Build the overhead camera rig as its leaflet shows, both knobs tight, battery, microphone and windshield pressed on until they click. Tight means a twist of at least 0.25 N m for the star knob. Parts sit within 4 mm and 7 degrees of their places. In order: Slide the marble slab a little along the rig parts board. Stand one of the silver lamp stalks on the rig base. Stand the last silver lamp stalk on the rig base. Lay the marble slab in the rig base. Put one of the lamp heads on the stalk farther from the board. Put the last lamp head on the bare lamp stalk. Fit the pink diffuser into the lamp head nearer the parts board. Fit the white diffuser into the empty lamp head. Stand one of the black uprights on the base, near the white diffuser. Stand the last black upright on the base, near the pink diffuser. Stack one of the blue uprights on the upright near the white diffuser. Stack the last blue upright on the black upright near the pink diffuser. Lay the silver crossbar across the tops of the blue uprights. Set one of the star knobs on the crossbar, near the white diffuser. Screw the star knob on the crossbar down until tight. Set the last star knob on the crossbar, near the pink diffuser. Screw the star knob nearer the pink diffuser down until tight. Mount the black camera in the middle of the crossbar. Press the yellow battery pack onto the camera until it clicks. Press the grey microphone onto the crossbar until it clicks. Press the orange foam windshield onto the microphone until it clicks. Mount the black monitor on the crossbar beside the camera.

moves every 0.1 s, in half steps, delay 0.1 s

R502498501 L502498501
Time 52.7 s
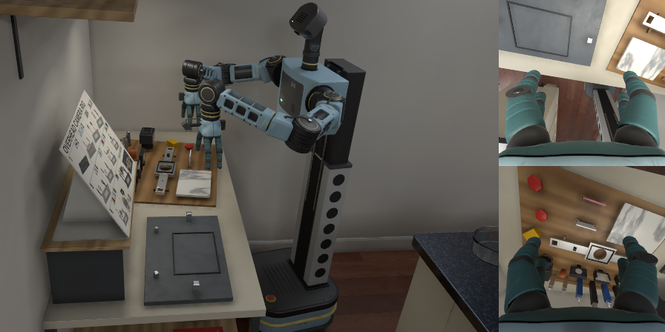C528 R458696713501600500531500405112t519434631i519566631m481566631r481434631e488665779 L481678597500600500468500595112t519566631i519434631m481434631r481566631e553644578

B500501504
B502505516
R503500499 B503510532
B505515547
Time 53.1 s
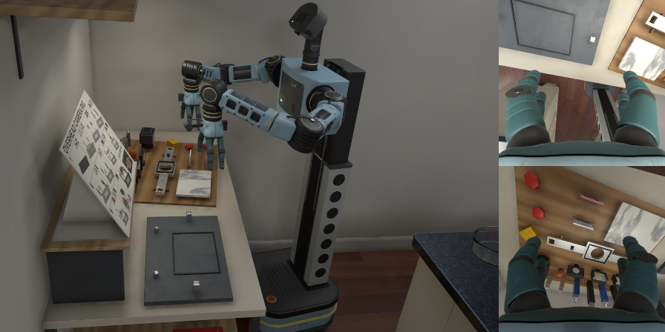C528 R457696709501600500534499406112t519434631i519566631m481566631r481434631e487665776 L484677594500600500466500594112t519566631i519434631m481434631r481566631e555644577

B505519559
B506522568
L506500499 B506523573
B507523574
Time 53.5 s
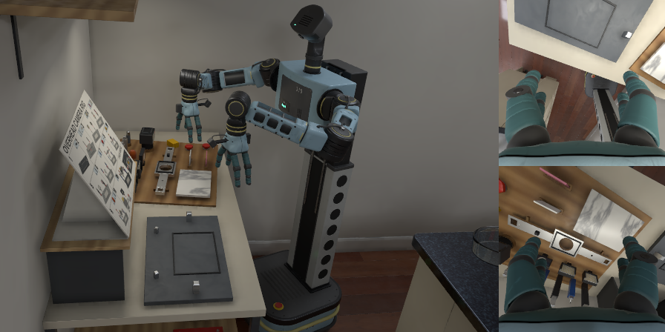C528 R458697682501600500548500412112t519434631i519566631m481566631r481434631e477665753 L501678572500600500452500588112t519566631i519434631m481434631r481566631e575644566

B506522571
B506520563
B505517552
B504512538
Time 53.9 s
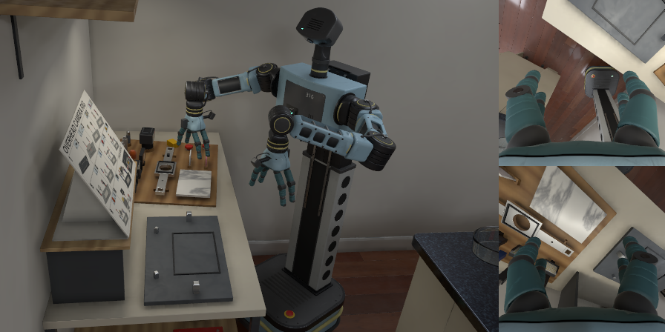C528 R466696644500600501566500425112t519434631i519566631m481566631r481434631e469665721 L533678547500600500434500575112t519566631i519434631m481434631r481566631e603644558

B502507522
B501503511
B503503514
B508505527
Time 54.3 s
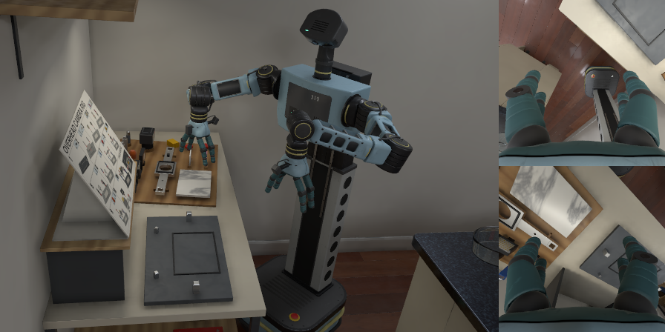C528 R470696635500600500570500429112t519434631i519566631m481566631r481434631e468665708 L543678541500600500430500571112t519566631i519434631m481434631r481566631e614644556

B512508544
B515511557
B517514567
B519515573
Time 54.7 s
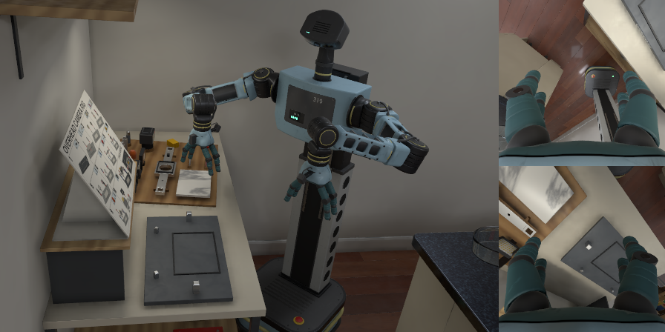C528 R476697613501600500579500439112t519434631i519566631m481566631r481434631e465665689 L560678530500600500421500561112t519566631i519434631m481434631r481566631e627644555

B519515575
B518514572
B517513565
B514511554
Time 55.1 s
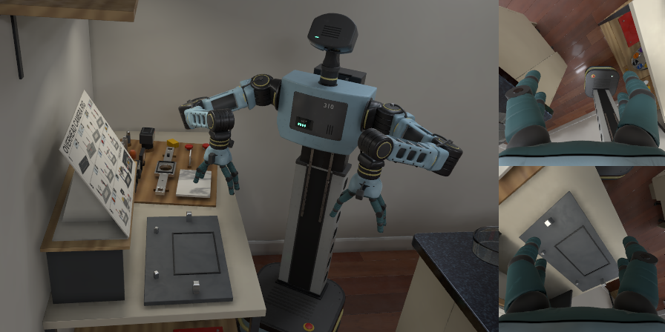C528 R492696582500600501590500457112t519434631i519566631m481566631r481434631e465665654 L591678518500600500410500543112t519566631i519434631m481434631r481566631e651644556

B511508541
B507505526
hold
hold
